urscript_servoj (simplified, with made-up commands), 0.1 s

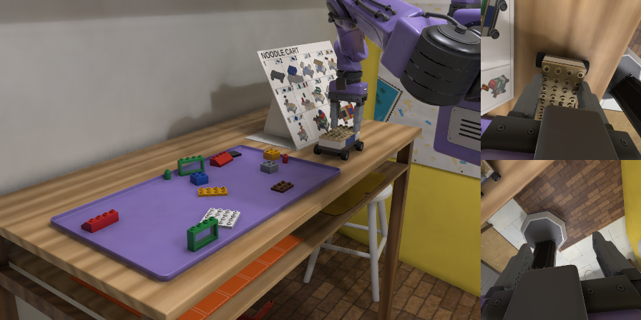R joints 161 56 43 116 -16 -112 82, 396 -257 304, 1 0 -100, 0 -100 0, 94. L joints 112 -8 42 61 -19 -75 1, 562 -28 72, 0 0 -100, -91 -41 0, 57. Torso joints 706. Camera -408 861 424, 82 -47 -34, -49 -87 0
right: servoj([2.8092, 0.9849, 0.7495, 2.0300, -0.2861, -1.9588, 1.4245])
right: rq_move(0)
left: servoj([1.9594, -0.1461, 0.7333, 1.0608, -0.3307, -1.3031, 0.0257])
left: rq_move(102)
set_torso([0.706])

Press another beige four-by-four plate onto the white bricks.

left: servoj([1.9022, -0.1648, 0.7165, 1.0113, -0.3360, -1.3039, 0.0112])
left: rq_move(129)
set_torso([0.704])
